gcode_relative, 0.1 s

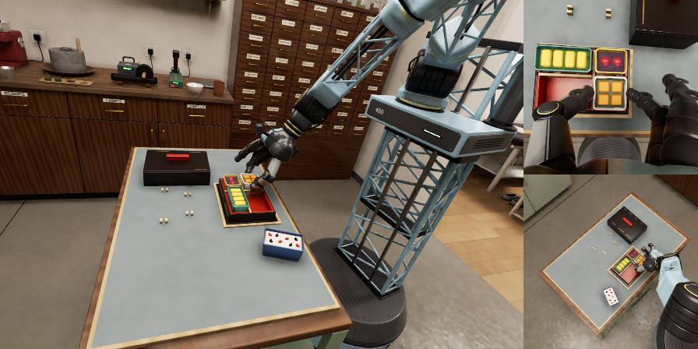R 640 -56 71, 49 -13 -86, -19 -98 4, 53, tips 0 -40 176, 30 95 176, 0 36 178, -30 105 172. Camera 1006 586 497, -46 -74 -49, -88 44 16

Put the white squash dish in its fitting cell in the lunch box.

G91 G1 X-0.6 Y0.0 Z-0.8 A0.0 B0.0 C0.0 S38.8
